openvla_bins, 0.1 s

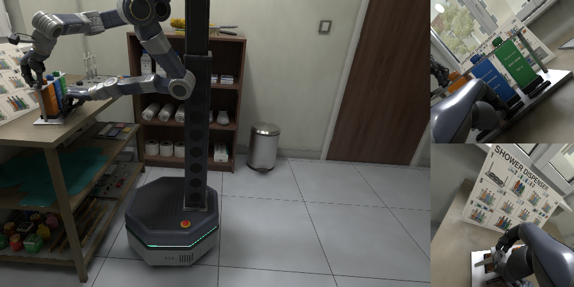R -669 -222 981, -5 89 45, -91 -23 35, 19, tips 17 29 124, 24 62 124, 6 66 125, -10 42 56, -22 42 51. L -637 -156 1154, -62 70 36, 79 55 28, 0, tips 12 -48 122, 21 -49 125, 4 -52 127, -12 -47 121, -28 -49 110. Base. Camera 1199, 5 -89 -45

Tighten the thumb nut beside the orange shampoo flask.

128 128 128 130 96 112 67 128 126 128 128 130 128 128 129 128 128 128 128 128 128 128 128 128 128 128 128 128 0 128 128 128 128 128 128 128 128 128 128 128 128 128 128 128 128 128 128
